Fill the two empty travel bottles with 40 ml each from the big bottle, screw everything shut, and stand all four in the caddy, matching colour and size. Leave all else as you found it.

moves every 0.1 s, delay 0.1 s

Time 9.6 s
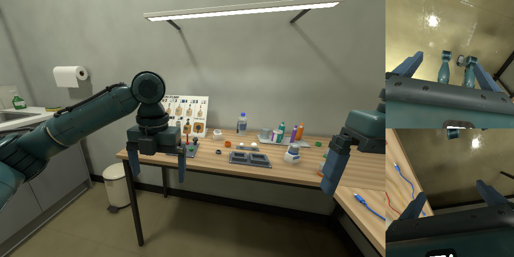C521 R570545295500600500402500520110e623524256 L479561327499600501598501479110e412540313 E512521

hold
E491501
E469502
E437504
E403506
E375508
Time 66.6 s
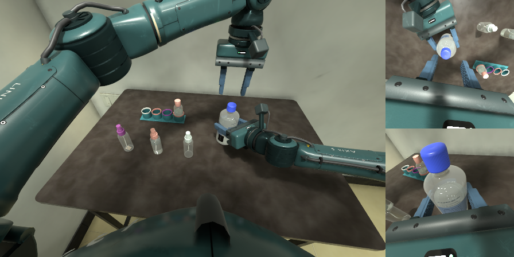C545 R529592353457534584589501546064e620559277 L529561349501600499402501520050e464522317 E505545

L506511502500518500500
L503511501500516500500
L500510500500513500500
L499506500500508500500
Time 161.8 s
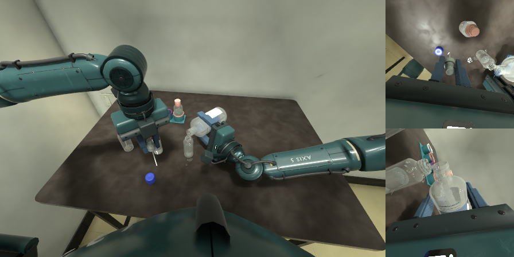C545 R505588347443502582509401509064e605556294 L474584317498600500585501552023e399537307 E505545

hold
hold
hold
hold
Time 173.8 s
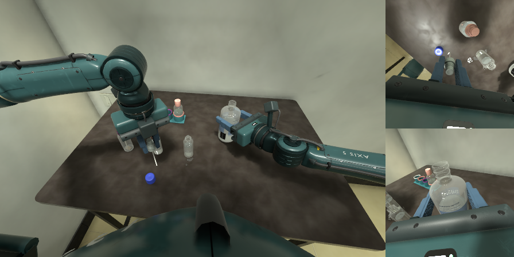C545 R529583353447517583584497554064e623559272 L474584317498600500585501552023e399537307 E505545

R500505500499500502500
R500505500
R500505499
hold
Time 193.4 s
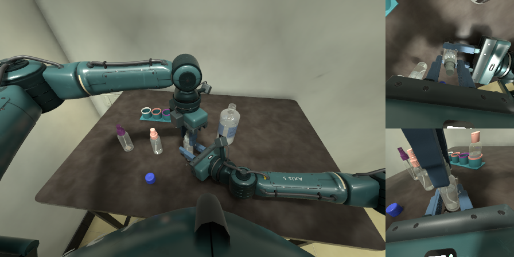C545 R494602335432520570572501570032e605578283 L498592330500600502569501427034e424539318 E505545

L500500500500444500500e500498500
L500501500500444500500
L500500500500444500500
L500500500500445500500e500499500
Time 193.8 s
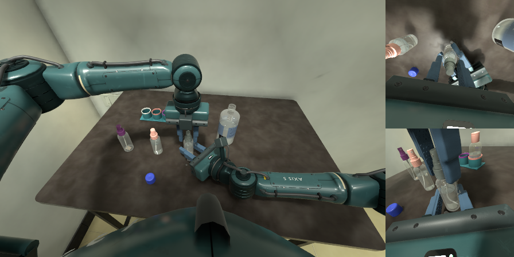C545 R494603335432521570572501570032e605578283 L499592331499600501600501499034e424539319 E505545

L500500500500445500500
L500500500500444500500
L500500499500452500467e501497500
L500500500500473500500
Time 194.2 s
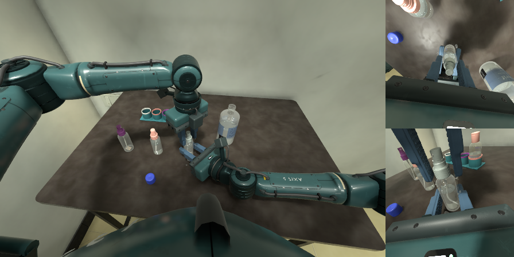C545 R494603335432521570572501570032e605579283 L499593332498600500570501571034e424539319 E505545

hold
L500500500
hold
hold
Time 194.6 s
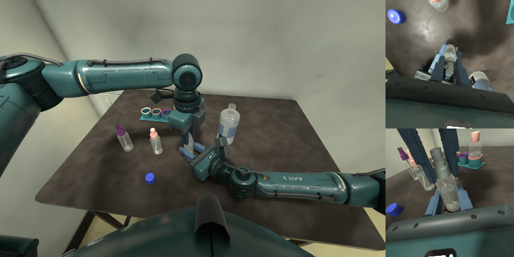C545 R494602335432521570572501570032e605578283 L499592332498600499551501586023e424538319 E505545

hold
hold
hold
hold
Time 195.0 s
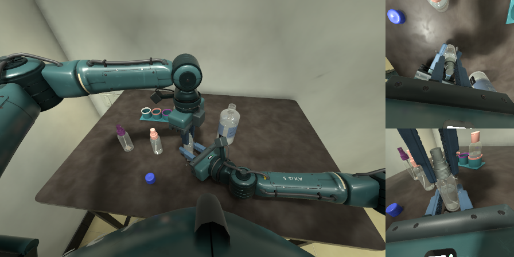C545 R494602335432521570572501570032e605578283 L499592332498600499551501586023e424538319 E505545

L500500500500519500500
L500500500500538500500
L500500500500548500500
L500500500500548500500
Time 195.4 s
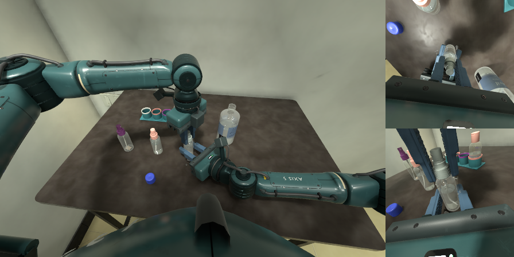C545 R494602335432521570572501570032e605578283 L499592332498600500572501570023e424538319 E505545

L500500501500548500500e500500500
L500500501500548500500
L500500501500549500500
L499500500500549500500
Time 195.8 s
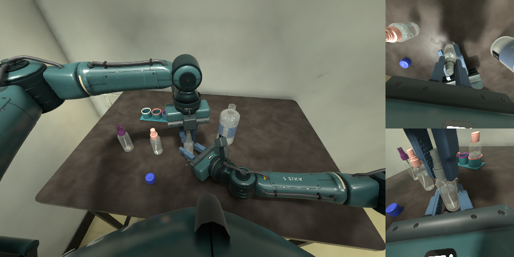C545 R494603335432521570572501570032e605578283 L499592331499600501600501508023e424539319 E505545

L499501500500548500500e500500500
L499501500500548500500
L500501500500548500500
L500500500500549500500
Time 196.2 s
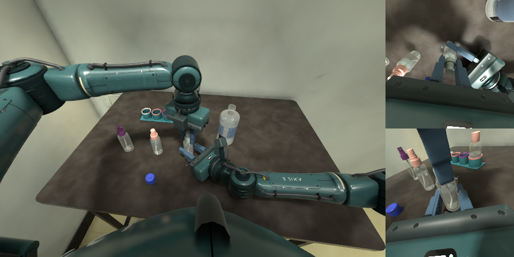C545 R494603335432521570572501570032e605579283 L498593330500600501581501442023e424540318 E505545

L500500500500549500500e501498500
L500500500500548500500
L500500500500548500500
L500500500500549500500
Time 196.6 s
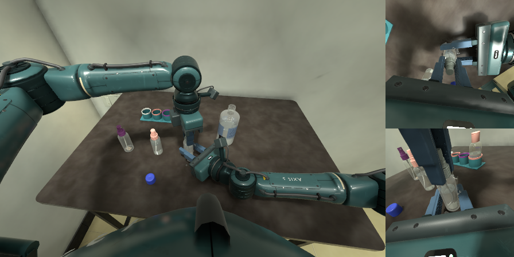C545 R494603335432521570572501570032e605579283 L497593331501600501525501403023e424540318 E505545

L500500500500549500500
L500500501500545500500
Re500500500 L500500501500529500500e500497500
hold
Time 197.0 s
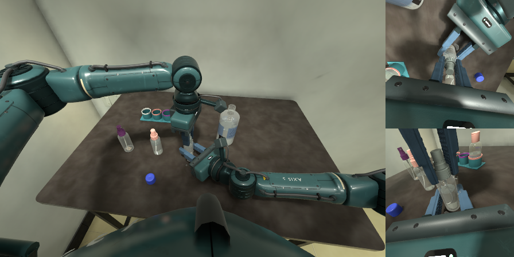C545 R494603335432521570572501570032e605579283 L496593331501600500458501409023e424541319 E505545

hold
hold
hold
hold
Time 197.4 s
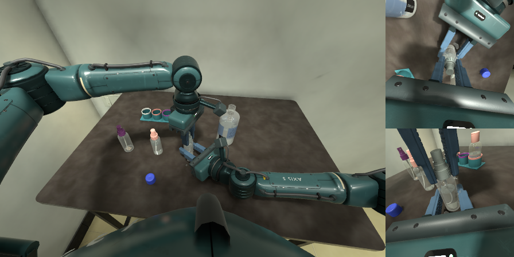C545 R494603335432521570572501570032e605579283 L496593332501600500449501414023e424540319 E505545

hold
hold
hold
hold
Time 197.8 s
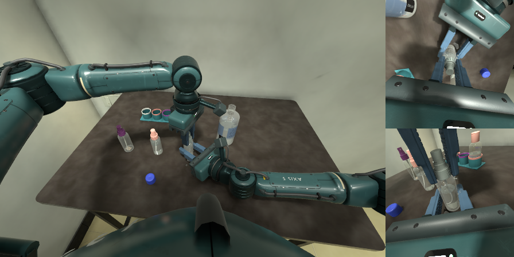C545 R494603335432521570572501570032e605579283 L496593332501600500449501414023e424540319 E505545

hold
hold
hold
hold
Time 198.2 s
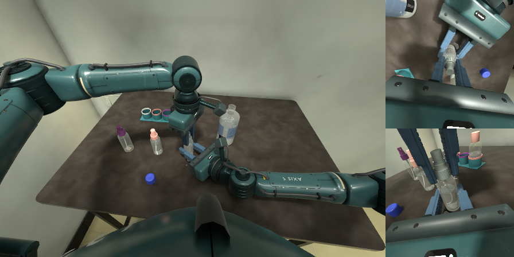C545 R494603335432521570572501570032e605579283 L496593332501600500449501414023e424540319 E505545

hold
hold
hold
hold
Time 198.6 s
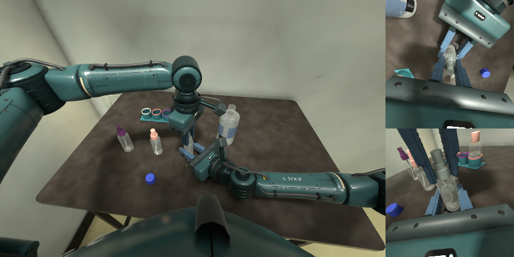C545 R494603335432521570572501570032e605579283 L496593332501600500449501414023e424540319 E505545

hold
hold
hold
hold
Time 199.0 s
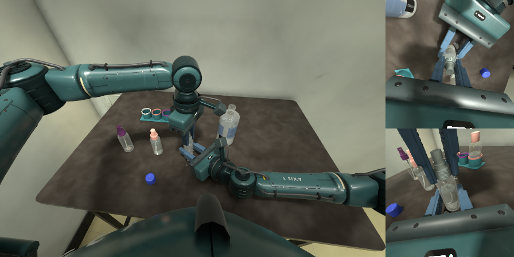C545 R494603335432521570572501570032e605579283 L496593332501600500449501414023e424540319 E505545

hold
hold
hold
hold
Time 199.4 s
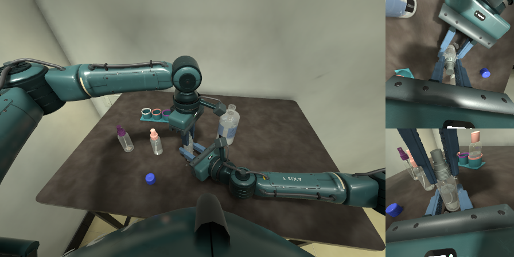C545 R494603335432521570572501570032e605579283 L496593332501600500449501414023e424540319 E505545

hold
hold
hold
hold
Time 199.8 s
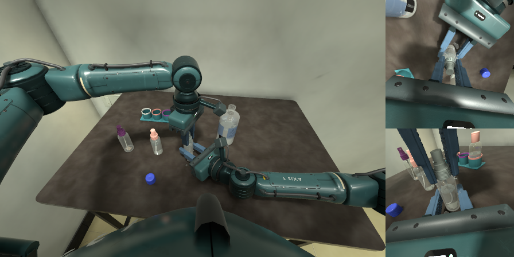C545 R494603335432521570572501570032e605579283 L496593332501600500449501414023e424540319 E505545

hold
hold
hold
L500500500500515500500
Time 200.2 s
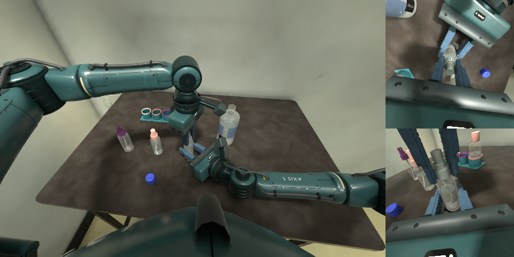C545 R494603335432521570572501570032e605579283 L496593332501600500449501414023e424540319 E505545

L500499500500529500500
L499500500500536500500
L499500500501536500500
L500500500500536500500
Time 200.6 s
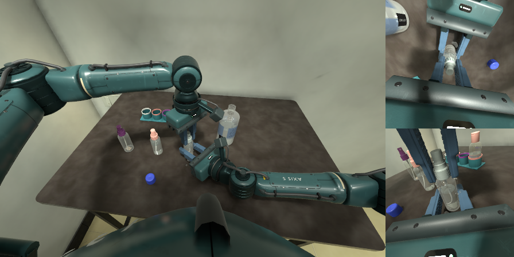C545 R494603335432521570572501570032e605579283 L496593332501600500424501435023e424541319 E505545

L500500500500536500500
L500500500500536500500e500498501
L500500500500536500500
L500500500500536500500
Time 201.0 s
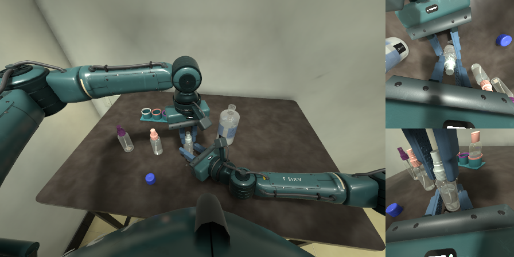C545 R494603335432521570572501570032e605579283 L497593332501600499402501482023e424541318 E505545

L500500500500537500500
L500500500500537500500
L500500500500536500500
L500500500500536500500e499499501
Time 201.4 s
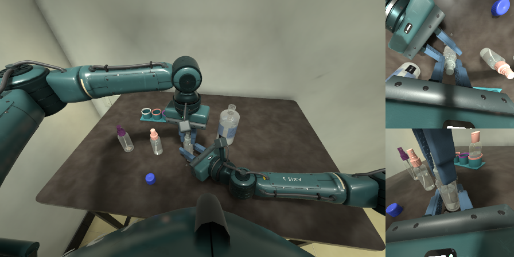C545 R494603335432521570572501570032e605579283 L497593333501600499406501534023e424541319 E505545

L500500500500536500500
L500500500500536500500
L500500500500534500500
L500500500500522500500
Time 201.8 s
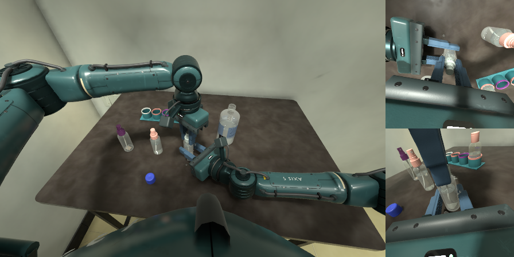C545 R494603335432521570572501569032e605578283 L498593333500600499435501576023e424541319 E505545

L500500500500509500500
L500500500500503500500
hold
hold
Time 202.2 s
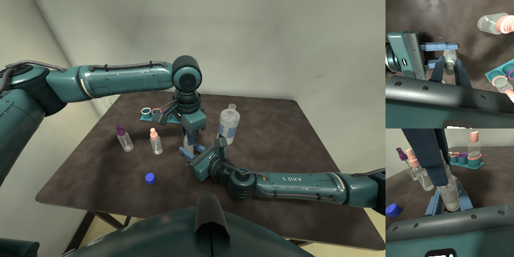C545 R494603335433521571573501569032e604579283 L498593333500600499450501586023e424541319 E505545

hold
hold
hold
R500500499500498500525
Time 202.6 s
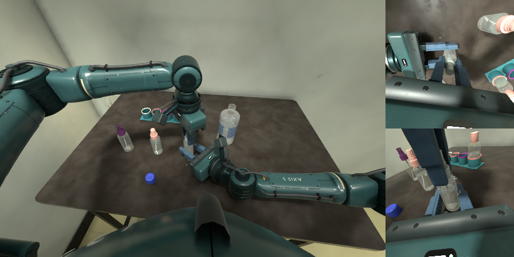C545 R494603335433521571573501569032e604579283 L498593333500600499450501587023e424541319 E505545

hold
hold
hold
hold
